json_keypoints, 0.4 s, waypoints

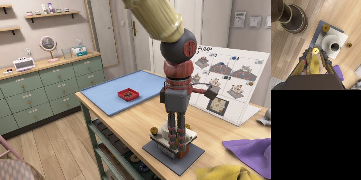R 539 -125 101, 1 0 -100, 89 46 0, 31. Camera 209 -385 466, 54 73 -42, 77 -63 -11
{"arm": {"points": [538.4, -124.5, 221.1, 516.4, -136.5, 101.0, 561.8, -113.0, 101.2]}}

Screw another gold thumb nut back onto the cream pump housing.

{"arm": {"points": [529.8, -125.3, 222.0, 513.2, -119.7, 101.8, 548.7, -131.8, 102.2]}}
